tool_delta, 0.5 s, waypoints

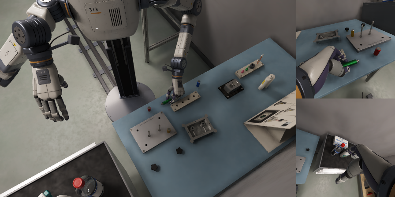R -289 606 322, 0 100 0, 15 0 -99, 96, tips 15 -12 123, 21 106 124, 4 106 125, -13 107 122, -28 104 102. L 82 1141 599, -45 85 -29, -44 7 90, 4, tips 16 -34 123, 16 -61 125, 7 -45 63, -10 -43 56, -22 -42 51. Base. Camera 1156, -3 88 47, 100 4 0

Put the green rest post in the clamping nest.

R500500500 L507499491500500500496t500495499i501505498m500500501r500500500l501500501 B500500500
